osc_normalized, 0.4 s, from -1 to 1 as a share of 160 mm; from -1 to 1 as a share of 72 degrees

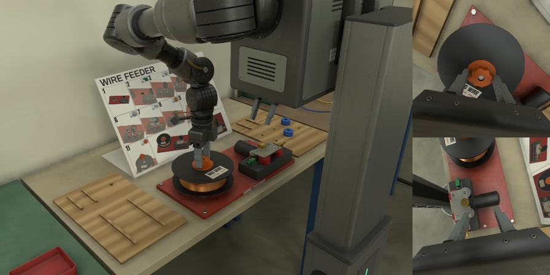R 367 -238 159, -1 45 -89, 100 2 0, 56. L 363 48 113, 0 0 -100, 42 -91 0, 55. Base. Camera -414 755 731, 65 -61 -46, -69 -73 -1

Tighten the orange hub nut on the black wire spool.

[0.000, 0.000, 0.000, 0.000, 0.000, 0.000, -0.01, 0.003, 0.002, 0.047, 0.000, 0.000, 0.000, 0.00, 0.000, 0.000, 0.000]
